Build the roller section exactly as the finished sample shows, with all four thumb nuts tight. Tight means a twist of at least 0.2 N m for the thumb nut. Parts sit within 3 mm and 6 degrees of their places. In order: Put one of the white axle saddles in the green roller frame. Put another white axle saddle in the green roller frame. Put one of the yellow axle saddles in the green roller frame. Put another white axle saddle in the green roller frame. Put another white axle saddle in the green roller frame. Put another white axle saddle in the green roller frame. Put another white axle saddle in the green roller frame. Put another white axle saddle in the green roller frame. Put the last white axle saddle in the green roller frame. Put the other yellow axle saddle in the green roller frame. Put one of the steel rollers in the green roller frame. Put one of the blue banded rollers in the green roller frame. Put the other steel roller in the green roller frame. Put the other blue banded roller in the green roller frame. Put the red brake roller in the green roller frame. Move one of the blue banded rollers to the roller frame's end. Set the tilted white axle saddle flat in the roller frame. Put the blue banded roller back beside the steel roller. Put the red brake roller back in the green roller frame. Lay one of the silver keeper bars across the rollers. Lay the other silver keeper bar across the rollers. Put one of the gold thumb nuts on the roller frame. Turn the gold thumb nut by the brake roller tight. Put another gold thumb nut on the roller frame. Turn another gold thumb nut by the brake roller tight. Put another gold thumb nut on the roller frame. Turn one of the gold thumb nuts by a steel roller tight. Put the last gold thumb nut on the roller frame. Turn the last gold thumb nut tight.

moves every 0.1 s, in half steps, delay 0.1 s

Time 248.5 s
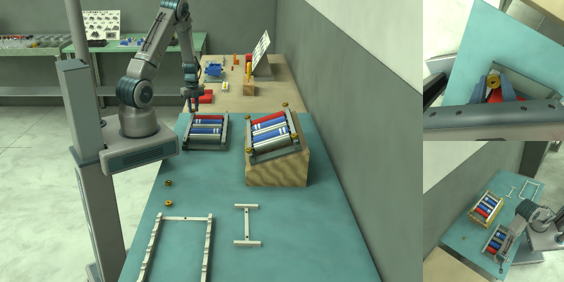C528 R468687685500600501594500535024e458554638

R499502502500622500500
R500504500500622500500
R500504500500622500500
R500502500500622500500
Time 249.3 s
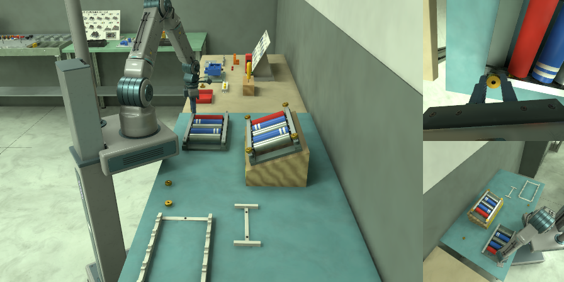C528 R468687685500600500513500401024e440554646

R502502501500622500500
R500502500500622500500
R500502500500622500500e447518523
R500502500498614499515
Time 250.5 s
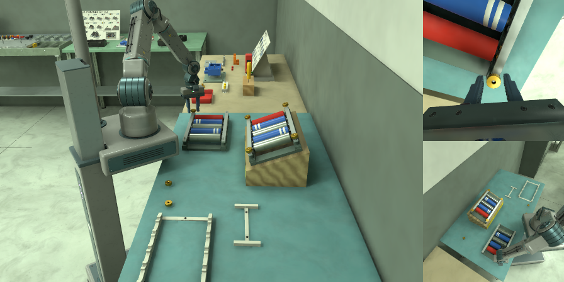C528 R467687686500600500408500460036e424559653

R503500499500380500500
R503498499500380500500
R500498500500380500500
R500498500500380500500
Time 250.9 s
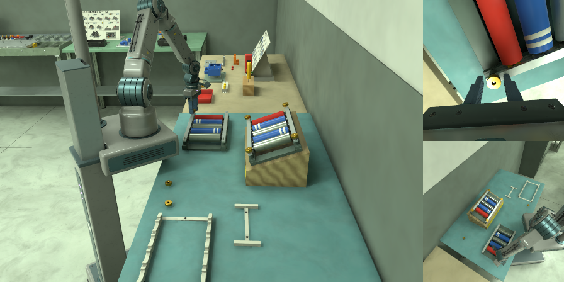C528 R468687685500600500472500404036e433556650

R498500499500378500500
R498500499500378500500
R498498499499380502500
R500498500499380502500
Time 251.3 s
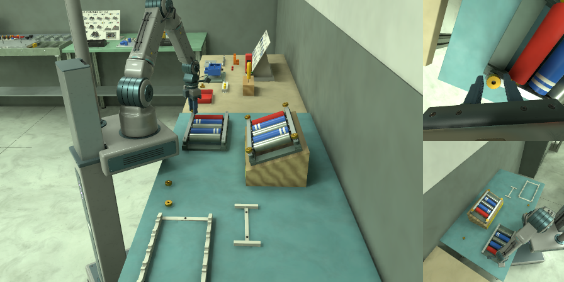C528 R468687685501600500558500419036e442554646

R502500501500380500500
R500500500500380500500
R498500499500380500500
R500500500500380500500
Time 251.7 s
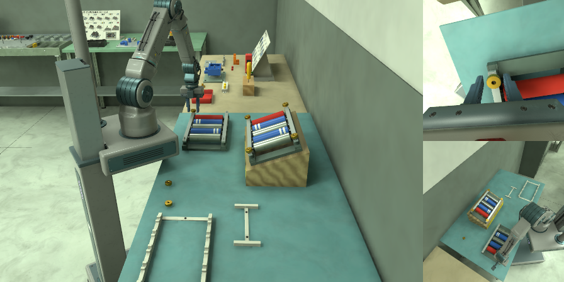C528 R468687686500600500600500494036e451554642

R500502500500380500500
R500500500500380500500
R500500500500380500500
R501500498500380500500
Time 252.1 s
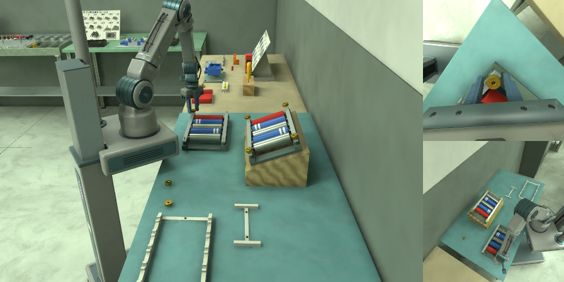C528 R468687686500600500567500575036e460555637

R501500498500380500500
R500500500500388500464
R500500500500428500500
hold
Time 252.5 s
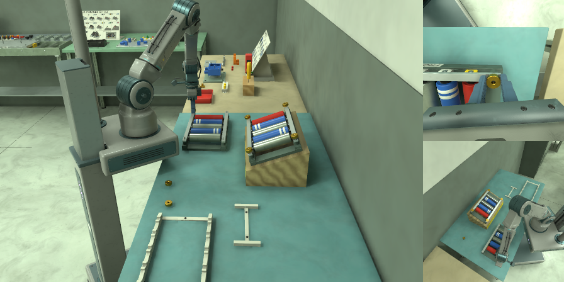C528 R468687686500600500490500599025e469557633

hold
R499500502500508500500
R499502502500550500500
R499502502500596500500
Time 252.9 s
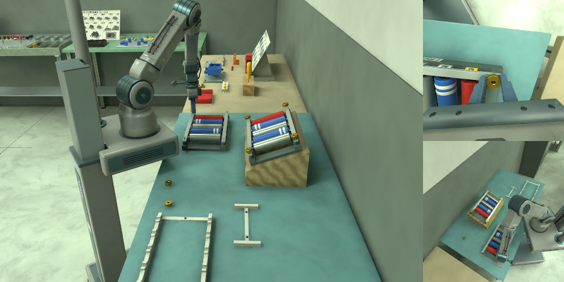C528 R468687686500600500491500600025e470558633

R501502503500618500500
R501502503500622500500e453488524
R502502501500622500500
R502502501500622500500
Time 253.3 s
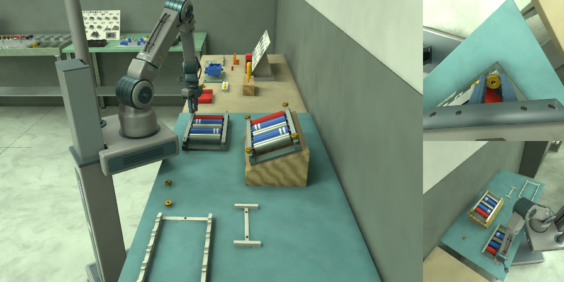C528 R468687685500600500569500572025e462555637

R502502501500622500500
R500502500500622500500
R500502500500622500500
R500502500500622500500
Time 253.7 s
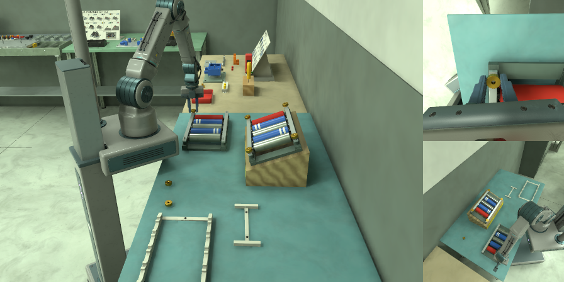C528 R468687685500600500600500491025e453554641

R500502500500622500500
R500502500500622500500
R500502500500622500500
R500502500500620500500
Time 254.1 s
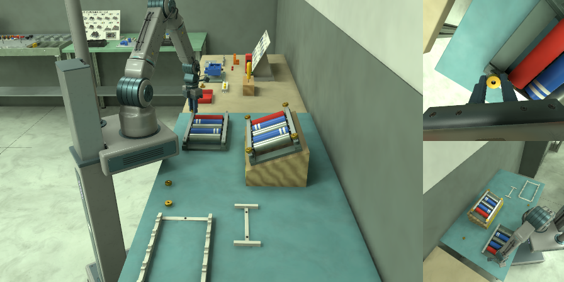C528 R468687685500600500555500416025e445554645

R500502500500620500500
R503500499500622500500
R503500499500622500500
R500500500498620499500
